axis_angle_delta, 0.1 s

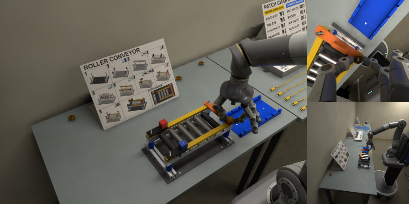R 397 -69 943, -3 -2 -100, -81 -59 4, 23, tips 0 -23 175, 30 103 174, 0 23 179, -30 95 176. Base. Camera -20 523 1635, 64 -38 -67, -52 -85 -1

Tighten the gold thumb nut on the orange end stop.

position: 0.0 -0.2 -0.1; rotation: -0.30 0.83 -0.47 0.5; gripper: 2.5; thumb: 0.0 -0.2 0.0; index: 0.0 -0.1 0.0; middle: 0.0 0.2 0.0; ring: 0.0 0.0 0.0
base: 0.0 0.0 0.0
